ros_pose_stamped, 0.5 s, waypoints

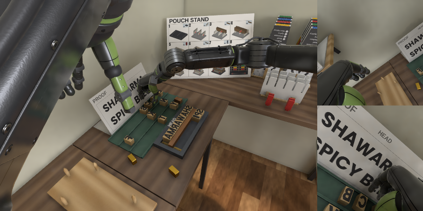R 619 -216 53, 7 1 -100, 100 0 7, 25, tips 15 19 124, 15 75 125, 6 44 74, -10 40 66, -22 40 59. L 448 116 352, 0 0 -100, -100 0 0, 96, tips 15 12 123, 21 -106 124, 4 -106 125, -13 -107 122, -28 -104 102. Base. Camera 240 256 514, 44 -63 -64, -85 -52 -7
right_pose: {position: {x: 0.6191, y: -0.2159, z: 0.0529}, orientation: {x: 0.706, y: 0.707, z: 0.027, w: 0.023}}
right_gripper: {position: 0.0251}
right_thumb: {thumb_x: 0.0153, thumb_y: 0.0192, thumb_z: 0.1244}
right_index: {index_x: 0.0149, index_y: 0.0746, index_z: 0.1252}
right_middle: {middle_x: 0.0060, middle_y: 0.0438, middle_z: 0.0739}
right_ring: {ring_x: -0.0097, ring_y: 0.0403, ring_z: 0.0662}
right_little: {little_x: -0.0216, little_y: 0.0396, little_z: 0.0592}
left_pose: {position: {x: 0.4485, y: 0.1161, z: 0.3518}, orientation: {x: 0.707, y: -0.707, z: -0.001, w: 0.000}}
left_gripper: {position: 0.0960}
left_thumb: {thumb_x: 0.0150, thumb_y: 0.0120, thumb_z: 0.1231}
left_index: {index_x: 0.0211, index_y: -0.1057, index_z: 0.1242}
left_middle: {middle_x: 0.0040, middle_y: -0.1062, middle_z: 0.1253}
left_ring: {ring_x: -0.0126, ring_y: -0.1069, ring_z: 0.1215}
left_little: {little_x: -0.0282, little_y: -0.1044, little_z: 0.1022}
base: {forward: 0.0000, left: 0.0000, turn_left: 0.000}

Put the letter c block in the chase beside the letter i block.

right_pose: {position: {x: 0.6223, y: -0.2160, z: 0.0459}, orientation: {x: 0.707, y: 0.707, z: 0.029, w: 0.025}}
right_gripper: {position: 0.0241}
right_thumb: {thumb_x: 0.0153, thumb_y: 0.0207, thumb_z: 0.1244}
right_index: {index_x: 0.0148, index_y: 0.0728, index_z: 0.1251}
right_middle: {middle_x: 0.0060, middle_y: 0.0439, middle_z: 0.0741}
right_ring: {ring_x: -0.0097, ring_y: 0.0403, ring_z: 0.0658}
right_little: {little_x: -0.0213, little_y: 0.0395, little_z: 0.0586}
left_pose: {position: {x: 0.4479, y: 0.1158, z: 0.3522}, orientation: {x: 0.707, y: -0.707, z: -0.001, w: 0.001}}
base: {forward: 0.0000, left: -0.0001, turn_left: 0.000}
